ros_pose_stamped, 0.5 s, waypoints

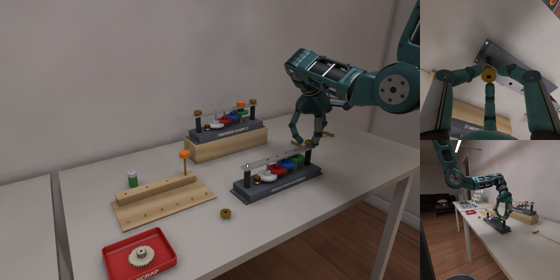R 411 -56 910, -1 0 -100, -11 99 0, 32, tips 0 -25 152, 21 12 152, -21 12 152. Base. Camera -151 546 1257, 83 -39 -40, -44 -90 -3
pose: {position: {x: 0.4113, y: -0.0559, z: 0.9098}, orientation: {x: 0.055, y: -0.998, z: -0.002, w: 0.002}}
gripper: {position: 0.0318}
thumb: {thumb_x: 0.0000, thumb_y: -0.0249, thumb_z: 0.1518}
index: {index_x: 0.0206, index_y: 0.0119, index_z: 0.1520}
middle: {middle_x: -0.0208, middle_y: 0.0120, middle_z: 0.1515}
base: {forward: 0.0000, left: 0.0000, turn_left: 0.000}

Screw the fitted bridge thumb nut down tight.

pose: {position: {x: 0.4104, y: -0.0575, z: 0.9102}, orientation: {x: 0.467, y: -0.884, z: -0.002, w: 0.002}}
gripper: {position: 0.0340}
thumb: {thumb_x: 0.0000, thumb_y: -0.0256, thumb_z: 0.1518}
index: {index_x: 0.0218, index_y: 0.0130, index_z: 0.1521}
middle: {middle_x: -0.0215, middle_y: 0.0127, middle_z: 0.1517}
